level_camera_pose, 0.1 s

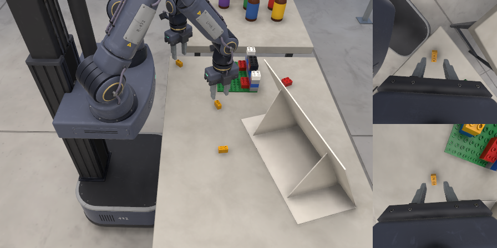R 120 785 852, 0 100 1, 92 -1 38, 42. L -33 793 1108, 1 100 -1, 76 0 65, 42. Base. Camera 851, 0 75 67, 100 0 0
R530696463500600501592499538042 L492698527501600499576500565042 B500500500

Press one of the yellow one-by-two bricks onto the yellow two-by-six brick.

R530698462500600500593500538042 L492698527501600500576500565042
